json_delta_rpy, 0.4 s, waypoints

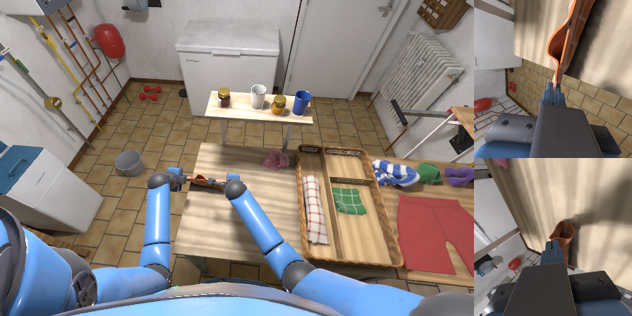R 548 82 104, 58 18 -80, -81 0 -59, 2. L 559 301 94, 58 -7 -81, -81 0 -58, 2. Base. Head 6 54. Camera 103 7 917, 58 6 -81, 10 -99 0

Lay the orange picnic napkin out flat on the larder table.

{"right": {"position": {"x": -80.1, "y": 0.3, "z": -59.6}, "rotation": {"roll": -0.2, "pitch": -2.8, "yaw": 0.0}, "grip": 0.03}, "left": {"position": {"x": -74.1, "y": 0.4, "z": -51.5}, "rotation": {"roll": 0.2, "pitch": -3.1, "yaw": -0.1}, "grip": 0.03}, "base": {"forward": 0.0, "left": 0.1, "turn_left": 0.0}}
